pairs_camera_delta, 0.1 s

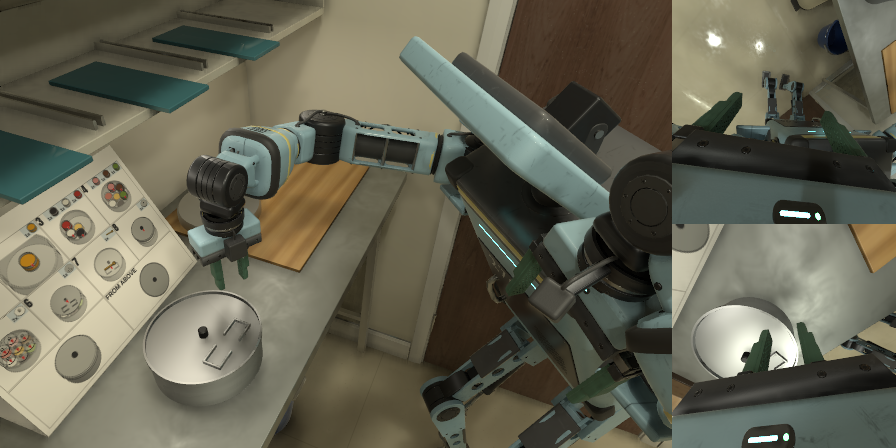R -190 96 839, -4 78 63, 79 -36 50, 36. L 217 114 472, -10 63 77, -27 -76 59, 110. Base. Camera 1582, 4 -78 -63

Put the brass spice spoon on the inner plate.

R: position x=+18 y=-32 z=+41 rotation rx=+0.2 ry=-1.8 rz=-1.9 | L: position x=+0 y=+0 z=+0 rotation rx=-0.1 ry=+0.0 rz=+0.0 | base forward=+0 left=+0 turn_left=+0.0
